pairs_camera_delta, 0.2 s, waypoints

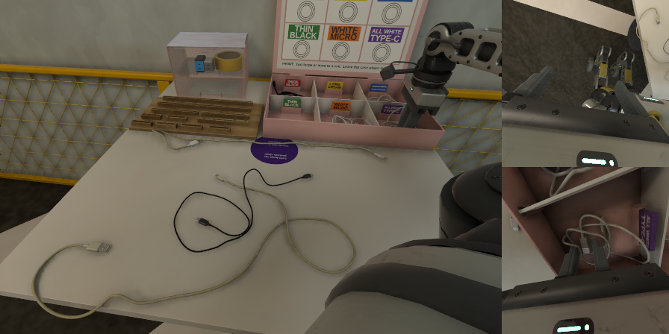R 390 -95 612, 0 74 67, 23 -65 72, 24. L -377 62 -141, 0 74 67, 77 -43 48, 110. Base. Head -40 42. Camera 364, 0 -74 -67

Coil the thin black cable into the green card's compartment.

R: position x=+0 y=-5 z=-5 rotation rx=+0.0 ry=+0.0 rz=+0.1 | L: position x=+0 y=+0 z=+0 | base forward=+0 left=+0 turn_left=+0.0
